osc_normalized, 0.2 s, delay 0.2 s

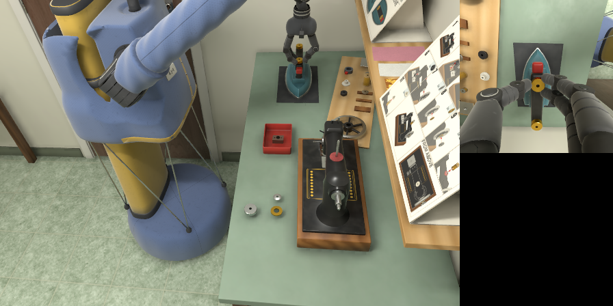R 605 181 936, 0 0 -100, -100 -4 0, 16, tips 0 -20 176, 15 19 178, -15 19 178. Base. Camera 703 -1212 1801, -21 68 -70, 97 21 -9

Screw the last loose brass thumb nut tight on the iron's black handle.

[-0.007, -0.004, 0.000, -0.009, 0.001, -0.593, 0.99, 0.000, 0.000, 0.000, 0.000, 0.000, 0.000, 0.000, -0.006, 0.000, 0.000, 0.000, 0.000]
